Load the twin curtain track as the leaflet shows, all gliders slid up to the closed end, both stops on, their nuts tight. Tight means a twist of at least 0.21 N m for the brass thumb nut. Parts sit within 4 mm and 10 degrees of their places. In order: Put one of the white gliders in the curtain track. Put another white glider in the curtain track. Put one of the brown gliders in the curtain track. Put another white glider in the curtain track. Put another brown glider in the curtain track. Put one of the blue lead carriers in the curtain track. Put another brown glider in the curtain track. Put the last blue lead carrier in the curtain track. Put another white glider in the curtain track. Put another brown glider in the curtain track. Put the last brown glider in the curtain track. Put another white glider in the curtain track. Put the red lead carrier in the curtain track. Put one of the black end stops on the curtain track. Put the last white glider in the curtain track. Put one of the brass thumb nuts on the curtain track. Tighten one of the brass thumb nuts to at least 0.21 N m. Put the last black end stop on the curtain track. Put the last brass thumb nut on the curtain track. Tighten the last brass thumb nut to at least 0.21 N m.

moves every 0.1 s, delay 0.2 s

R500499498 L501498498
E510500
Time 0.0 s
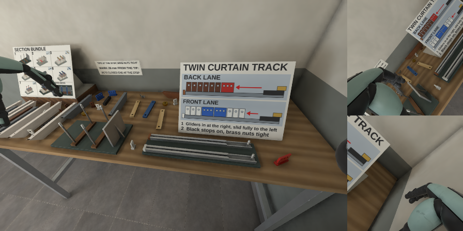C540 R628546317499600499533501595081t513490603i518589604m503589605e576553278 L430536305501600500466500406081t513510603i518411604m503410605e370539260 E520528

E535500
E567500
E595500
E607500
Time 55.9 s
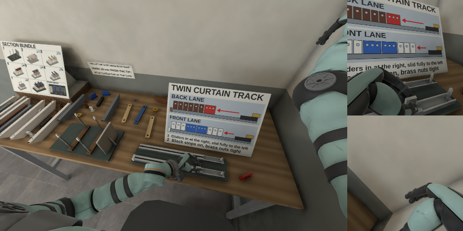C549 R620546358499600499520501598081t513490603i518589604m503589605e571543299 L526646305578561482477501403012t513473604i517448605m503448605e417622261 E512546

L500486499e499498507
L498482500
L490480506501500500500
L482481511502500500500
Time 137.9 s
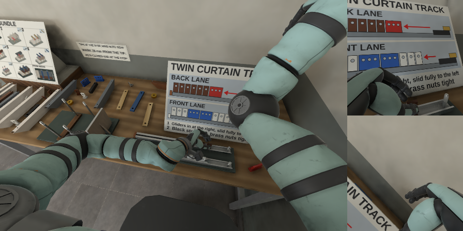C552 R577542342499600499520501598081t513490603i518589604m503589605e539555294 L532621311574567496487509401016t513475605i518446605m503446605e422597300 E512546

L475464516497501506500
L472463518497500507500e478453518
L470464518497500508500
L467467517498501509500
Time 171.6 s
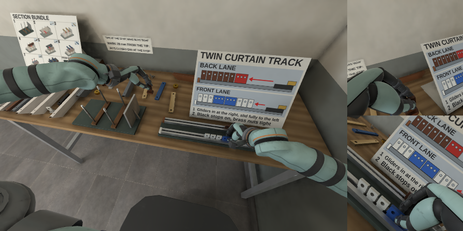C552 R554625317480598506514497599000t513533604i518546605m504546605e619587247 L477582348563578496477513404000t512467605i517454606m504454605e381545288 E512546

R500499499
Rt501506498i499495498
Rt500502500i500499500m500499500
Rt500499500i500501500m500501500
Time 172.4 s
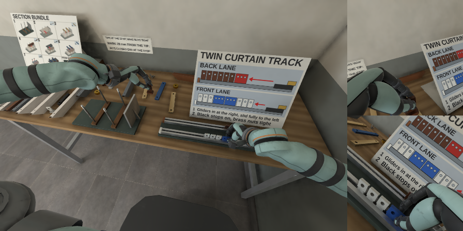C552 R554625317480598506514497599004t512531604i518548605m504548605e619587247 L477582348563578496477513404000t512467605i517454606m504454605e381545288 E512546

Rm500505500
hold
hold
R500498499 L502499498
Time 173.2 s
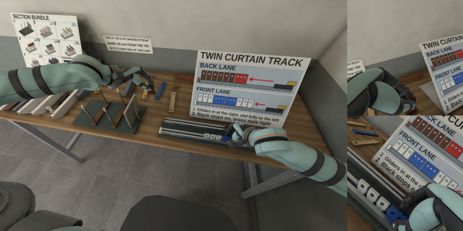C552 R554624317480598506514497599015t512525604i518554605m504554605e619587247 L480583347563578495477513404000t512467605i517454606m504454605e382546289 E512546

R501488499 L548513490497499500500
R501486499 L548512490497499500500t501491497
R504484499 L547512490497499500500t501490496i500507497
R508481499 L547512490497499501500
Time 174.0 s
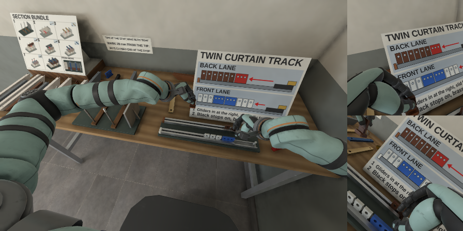C552 R559609317480598506514497599016t512525604i518554605m504554605e624576247 L522596339562578489479503402000t512466604i518454605m504454605e416569313 E512546

R523477503500500499500 L545512491497499500500
R526480506500500498500 L544513491497499500500
R528482507500500498500 L545512491498499499500
R529484508500500498500 L545513491498499500500e546508498
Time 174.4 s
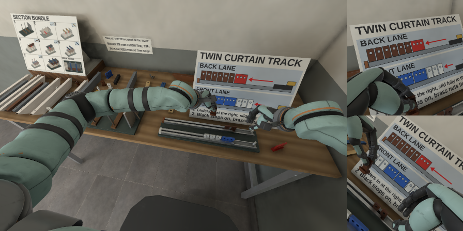C552 R568601319481598506514497599016t512525604i518554605m504554605e628569244 L540602336562577486480498402000t512466604i518454605m504454605e431574316 E512546

R530484508500499497500 L545513491497499500500
R530483508501499497500 L542512491497499499500
R530483509501500498500 L533514493
R498498499500500500500 L498498499500500500500
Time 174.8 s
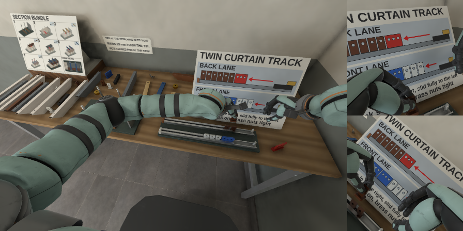C552 R583593323484599506512496599016t512525604i518554605m504554605e631559238 L563609331562577483482493402000t512466604i518454605m504454605e456578313 E512546

hold
R499498499
hold
hold
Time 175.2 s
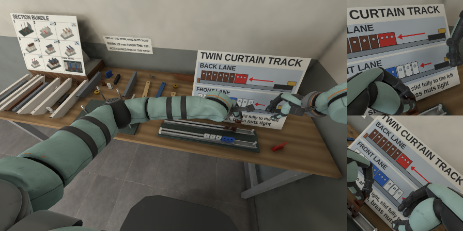C552 R583593323484599506512496599016t512525604i518554605m504554605e632559238 L563609331562577483482493402000t512466604i518454605m504454605e457578313 E512546

R499498501 L499499500
R498496504 L503501499501499500500
R498493509 L507503498502498501500
R499489515 L511505496504498502500t502491497
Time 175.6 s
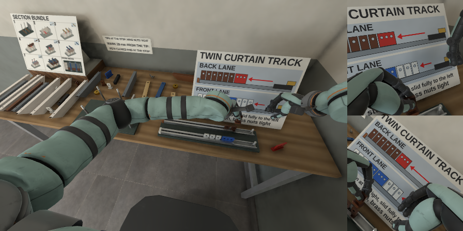C552 R583593323484599506512496599016t512525604i518554605m504554605e631559238 L563609331562577483482493402000t512466604i518454605m504454605e456579313 E512546

R499487519 L515506495505497502500
R500484521501500499500 L515507496504497501500
R501480523502500498500 L511508497503498501500
R504473525503500497500 L506509497e510500496
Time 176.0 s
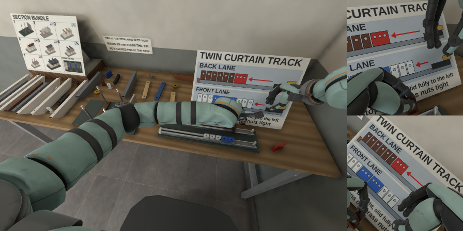C552 R583589331484599505512497599016t512525604i518554605m504554605e629559244 L569612330560579489486498401000t512466604i518454605m504454605e463580311 E512546

R506468526505500495500 L503509498
R507465525506500493500 L501508499
R508464525506501493500 L501508499
R508463525506501494500 L501508499
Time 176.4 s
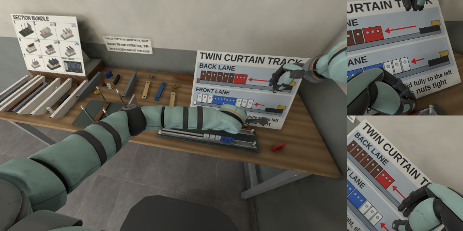C552 R586576344491599511512490599016t512525604i518554605m504554605e625556255 L572618330560580492487500401000t512466604i518454605m504454605e468581309 E512546

R508465524506501494500 L501508499
R507471519505500494500 L501506499
R504478514503500496500 L500504499
R502488506502500498500 L499501499
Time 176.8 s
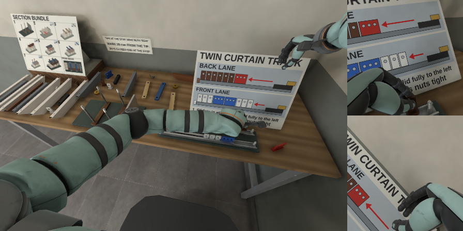C552 R590562355500598518511482598016t512525604i518554605m504554605e621550263 L574622330560580492487500401000t512466604i518454605m504454605e469583307 E512546

hold
R499498499
hold
R498498499
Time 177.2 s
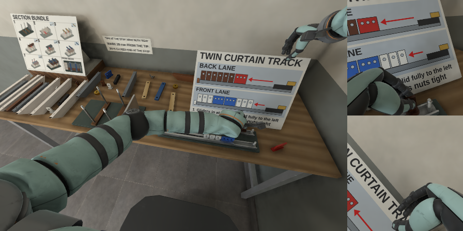C552 R591559357501598520511480597016t512525604i518554605m504554605e620550265 L574623330560580492487500401000t512466604i518454605m504454605e469584307 E512546

hold
R497498499 L498498500
R496498499 L498498500
L498498500
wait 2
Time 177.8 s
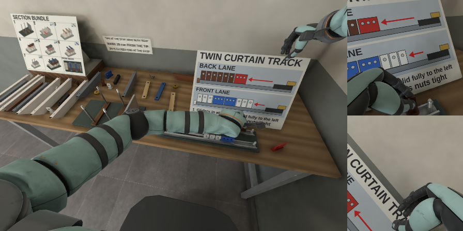C552 R591559357501598520511480597016t512525604i518554605m504554605e620550265 L573622330560580492487500401000t512466604i518454605m504454605e469583307 E512546

hold
L500500498499500501500
L501501497498501501500
L500501498497501501500t503491498m500504498
L499501500496500501500
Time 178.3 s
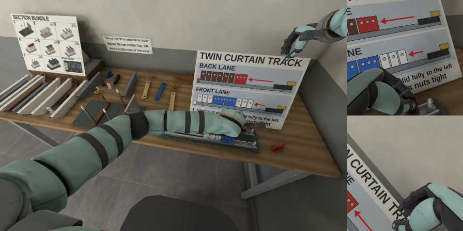C552 R591559357501598520511480597016t512525604i518554605m504554605e620550265 L574623330559580490486498401000t512466604i518454605m504454605e469583307 E512546

L499501500
L499501500499500500500
L499501500
hold
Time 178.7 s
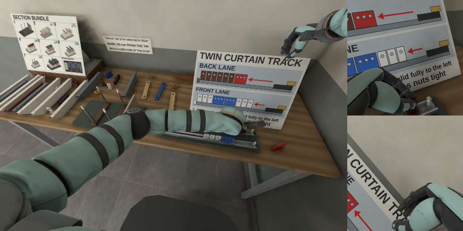C552 R591559357501598520511480597016t512525604i518554605m504554605e620549265 L574624330558580487486494401000t513466605i518454605m504455605e470583307 E512546

L499498500
L499498501
L499499500502500499500
L499500498505500499500
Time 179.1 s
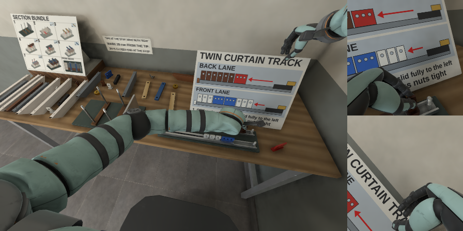C552 R591559357501598520511480597016t512525604i518554605m504554605e620550265 L574625331558580487486494401000t513466605i518454605m504455605e470583307 E512546

L498501497508500499500
L498501496509500498500t500491497m500502499
L498501495509500498500e499505498
L498501495509500498500
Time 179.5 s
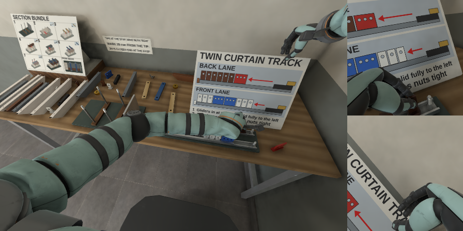C552 R591559357501598520511480597016t512525604i518554605m504554605e620550265 L574625330559580494486503401000t514466605i518454605m504455605e469585306 E512546

L499500497
L499499498502500499500
hold
hold
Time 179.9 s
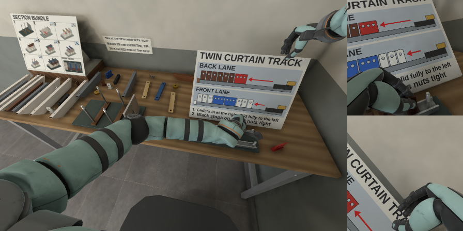C552 R591559357501598520511480597016t512525604i518554605m504554605e620549265 L574626329561579502486513402000t513466605i518454605m504454605e468587305 E512546

hold
hold
L497499499
L495498500
L494498501
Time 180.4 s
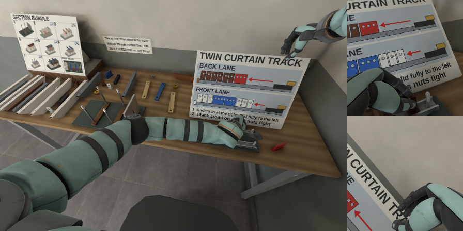C552 R591559357501598520511480597016t512525604i518554605m504554605e620549265 L573626329561579502486513402000t513466605i518454605m504454605e468587305 E512546

L493499500
L493499500
L493498501
L494498501
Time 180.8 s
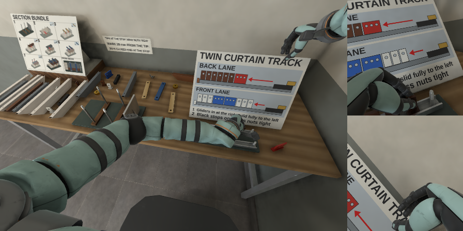C552 R591559357501598520511480597016t512525604i518554605m504554605e620549265 L571626329561579502486513402000t513466605i518454605m504454605e466588305 E512546

L494499500
L493499500
L493498501
L494498501
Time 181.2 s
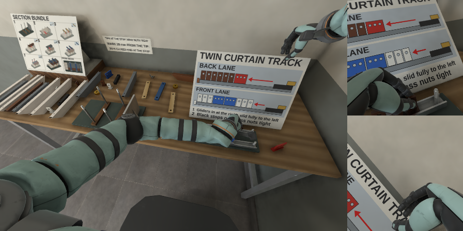C552 R591559357501598520511480597016t512525604i518554605m504554605e620549265 L569626330561579502486513402000t513466605i518454605m504454605e464588306 E512546

L493499500
L493499500e496498503
L495499500
hold
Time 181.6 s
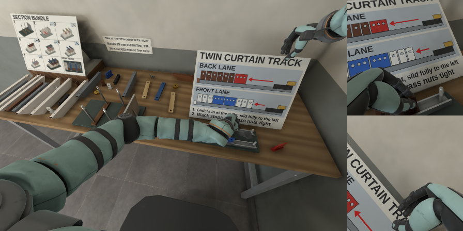C552 R591559357501598520511480597016t512525604i518554605m504554605e620549265 L566626331561579502486513402000t513466605i518454605m504454605e461589307 E512546

hold
Lt500492497i499506498
Lt500496498i500503499m500501499
Lt500501500i500499500m500499500
Lt500501500
Lt500502500i500498500m500498500
Lt500502500i500498500m500497500
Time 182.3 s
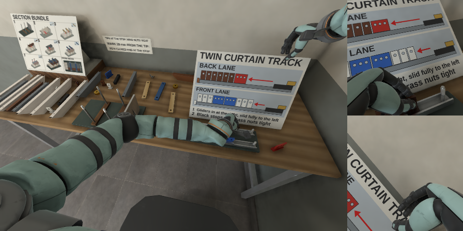C552 R591559357501598520511480597016t512525604i518554605m504554605e620549265 L566626331561579502486513402001t513467605i518454606m504454605e461588307 E512546

Lt500504500i500496500m500496500
L499498499t500509500i500494500m500494500
Lt500506500m500496500
hold
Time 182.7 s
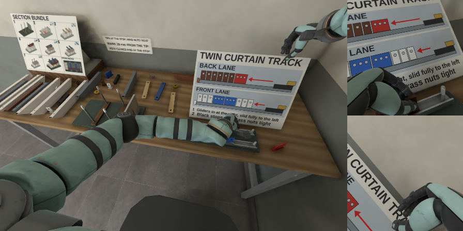C552 R591559357501598520511480597016t512525604i518554605m504554605e620549265 L566626331561579502486513402008t513470605i518450605m504450605e461588307 E512546

hold
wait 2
L499495499
L499491499
L498486499
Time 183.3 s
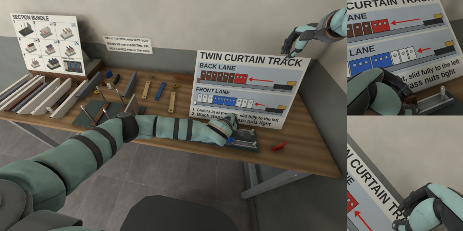C552 R591559357501598520511480597016t512525604i518554605m504554605e620549265 L566626331561579502486513402016t513475605i518446606m504447605e461588307 E512546

L497480500
L492475501500504502500e493483511
L485471503501509505500
L479467506501513507500
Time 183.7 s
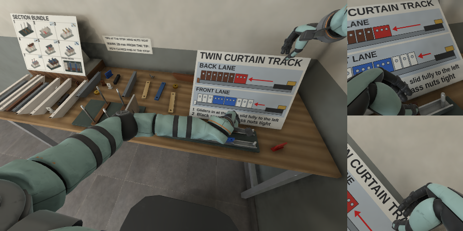C552 R591559357501598520511480597016t512525604i518554605m504554605e620549265 L565621331561579502486513402016t513475605i518446606m504447605e460586308 E512546

L475465508501515508500
L474465508501516508500e474456518
L474465508501517508500
L470468508501517508500
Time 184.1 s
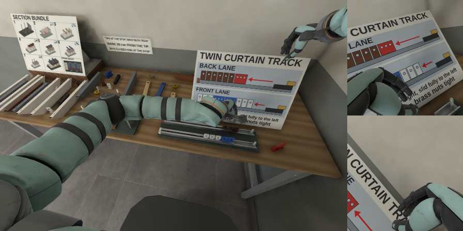C552 R591559357501598520511480597016t512525604i518554605m504554605e620550265 L556606333552585492465512407017t513475605i518446606m504447605e448568318 E512546

L466473508502517507500
L460479508503517505500
L455484507504517504500
L453487507504518503500
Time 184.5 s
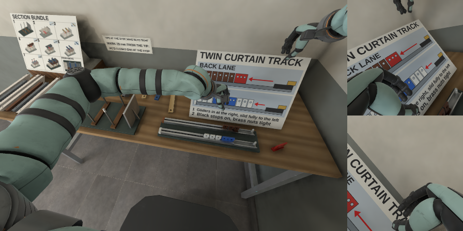C552 R591559356501598520511480597016t512525604i518554605m504554605e620549265 L544595336540590484445510417017t513475605i518446606m504447605e438556320 E512546

L453488507504518503500
L454488507505517503500
L455488507505517503500
L456488507504518503500
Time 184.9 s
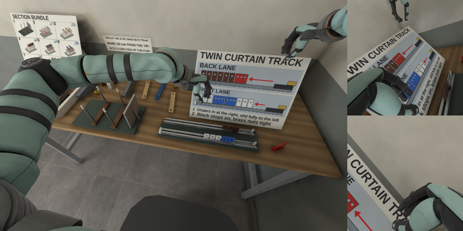C552 R591559356501598520511480597016t512525604i518554605m504554605e620549265 L524590339531593481425512435017t513475605i518446606m504447605e420549317 E512546

L455489506504518504500
L455489506504518504500
L454488506504518503500
L454488507504517503500
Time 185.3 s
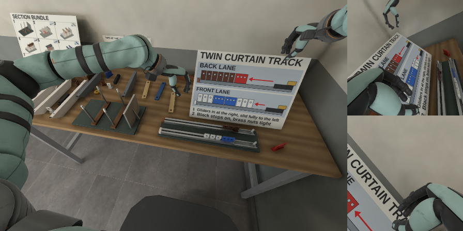C552 R591559357501598520511480597016t512525604i518554605m504554605e620549265 L505585343522596482410513458017t513475605i518446606m504447605e407547311 E512546

L455489507505517503500
L461490505504515503500
L470492503502511503500
L483495502501507502500
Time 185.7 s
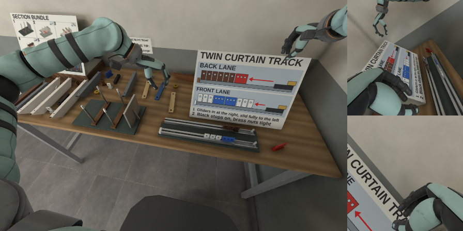C552 R591559357501598520511480597016t512525604i518554605m504554605e620549265 L485580346514598485402511483017t513475605i518446606m504447605e398547306 E512546

hold
L499499500
hold
hold
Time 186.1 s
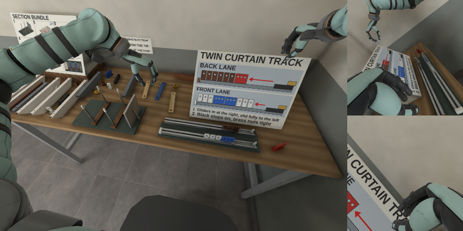C552 R591559357501598520511480597016t512525604i518554605m504554605e620549265 L476579347510598486401509495017t513475605i518446606m504447605e397546305 E512546

hold
L500499498
L501499498
hold
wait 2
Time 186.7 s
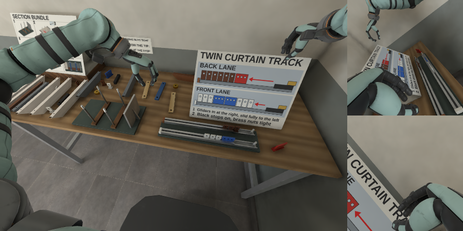C552 R591559357501598520511480597016t512525604i518554605m504554605e620549265 L476579347509598485401509495017t513475605i518446606m504447605e397546305 E512546

B500502500
B501507500
B503513500
B504520500
B505526500
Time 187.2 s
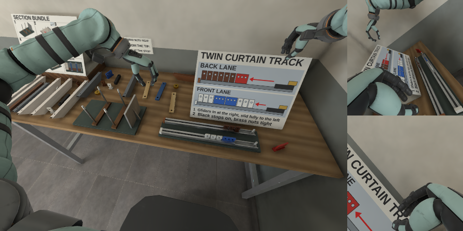C552 R591559357501598520511480597016t512525604i518554605m504554605e620549265 L476579347509599486400508495017t513475605i518446606m504447605e396546305 E512546

B507532500
B508538500
B508543499
B509548499
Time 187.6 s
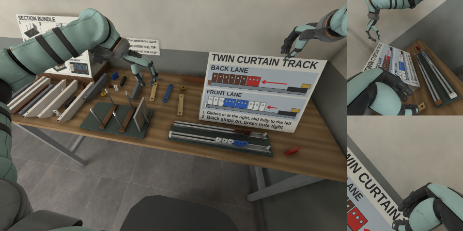C552 R591559357501598520511480597016t512525604i518554605m504554605e619549265 L476579347509599485401508495017t513475605i518446606m504447605e396546305 E512546

B511553500
B512557500
L497500500 B512560500
B513564499
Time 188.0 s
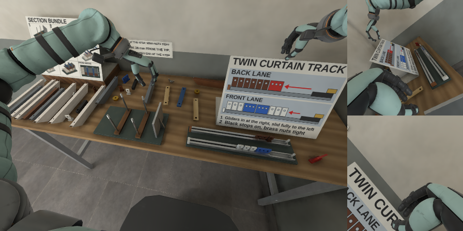C552 R591559357501598520511480597016t512525604i518554605m504554605e622549264 L476579348509599486400508495017t513475605i518446606m504447605e399546304 E512546

B513566499
B513568500
B514570500
B514571499
